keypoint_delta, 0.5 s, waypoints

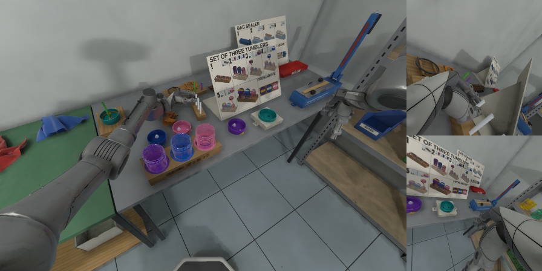R 394 384 388, 0 100 0, 34 0 94, 96, tips 9 -5 134, 26 107 136, 7 107 135, -11 43 71. L -43 535 722, 98 17 6, 6 0 -100, 4, tips 17 -39 135, 26 -59 136, 7 -60 136, -11 -43 67. Base. Camera 607, 0 75 66, 100 0 0

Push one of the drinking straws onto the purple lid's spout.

R500500500t500500500i500500500m500500500r500499500 L500479500500499505501499496t501493498i499504499m500503498r500499498 B500500500
